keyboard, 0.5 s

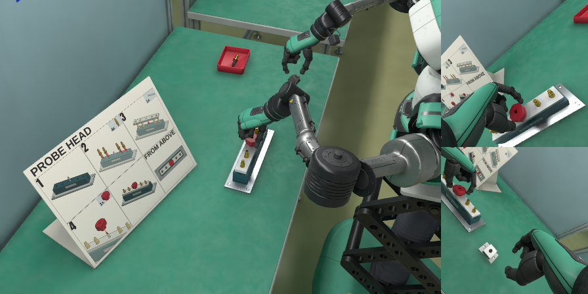R 238 893 1219, 0 100 0, -100 0 6, 19, tips 15 23 124, 15 71 126, 6 43 74, -10 41 66, -21 39 59. L 92 948 967, 0 100 0, 95 0 -33, 13, tips -5 -27 124, 34 -65 125, 6 -45 69, -10 -41 62, -22 -41 56. Base. Camera 1036, 0 71 70, 100 0 0

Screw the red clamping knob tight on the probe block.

R> x1 L> z11 thumb 23 5 0 index -20 -5 0
